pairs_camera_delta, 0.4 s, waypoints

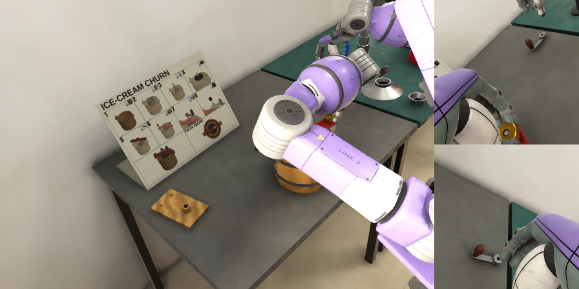R 371 -261 1229, 14 78 61, -42 -51 75, 47, tips 15 16 124, 24 77 125, 7 78 125, -10 40 66. L 322 -81 1040, 15 78 61, 42 51 -75, 18, tips 16 -32 124, 24 -63 125, 5 -66 124, -10 -41 58. Base. Camera 1557, -14 -78 -61

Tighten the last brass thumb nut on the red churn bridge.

R: position x=+0 y=+0 z=+0 grip=+1 thumb thumb_x=+0 thumb_y=+0 thumb_z=+0 index index_x=+0 index_y=+0 index_z=+0 middle middle_x=+0 middle_y=+0 middle_z=+0 ring ring_x=+0 ring_y=+0 ring_z=+0 | L: position x=-1 y=+0 z=+0 rotation rx=+1.0 ry=+5.2 rz=+4.0 grip=-15 thumb thumb_x=+1 thumb_y=-25 thumb_z=-10 index index_x=-2 index_y=+11 index_z=-4 middle middle_x=+0 middle_y=+13 middle_z=-5 ring ring_x=+0 ring_y=-2 ring_z=-3 | base forward=+0 left=+0 turn_left=+0.0
